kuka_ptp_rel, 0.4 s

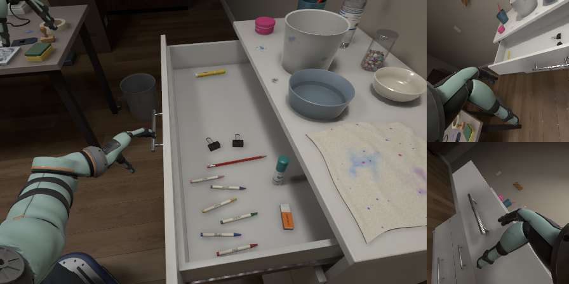R joints 28 18 -72 70 -26 -72 120, 472 -91 81, 53 -14 -84, 85 6 52, 81, tips 13 -10 103, 18 89 104, 3 90 105. L joints 26 20 -21 120 54 -126 79, 452 150 327, 0 0 -100, -100 0 0, 81, tips 13 10 103, 18 -89 104, 3 -89 105. Torso joints 354. Camera 262 -476 557, 54 40 -74, 59 -81 -1

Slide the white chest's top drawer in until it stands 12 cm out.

R: PTP_REL {A1 0.32, A2 0.17, A3 0.07, A4 -0.46, A5 -0.03, A6 0.63, A7 0.06}
